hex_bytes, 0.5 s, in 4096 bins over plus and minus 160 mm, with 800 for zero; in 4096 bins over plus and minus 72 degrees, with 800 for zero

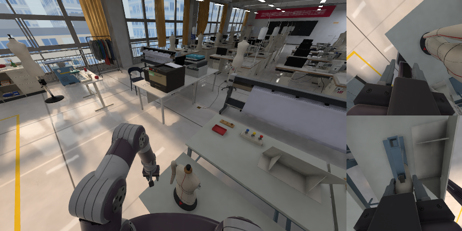R 661 905 -137, 0 100 0, -69 0 -73, 45. L -131 780 341, 0 100 0, 100 0 1, 47. Base. Camera 1176, 0 61 79, 100 0 0

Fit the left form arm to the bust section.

8037FE7CE800800800ACC8008008008008008007F7800800800
